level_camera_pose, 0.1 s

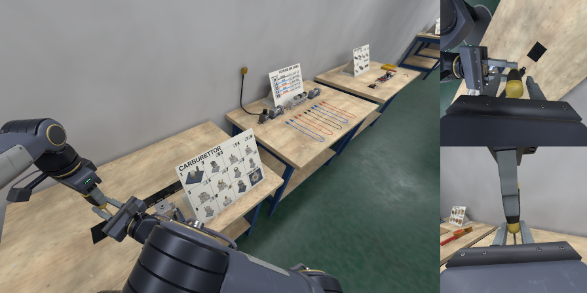R -360 486 252, -92 -5 39, 40 0 92, 26. L -362 438 254, 0 100 0, -92 0 39, 56. Base. Camera 772, 0 69 73, 100 0 0
R410622313408495539540500592026 L409609313500600500408500539056 B500500500

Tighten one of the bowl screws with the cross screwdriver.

R410621313408495539540500592000 L409610313500600500408500539040
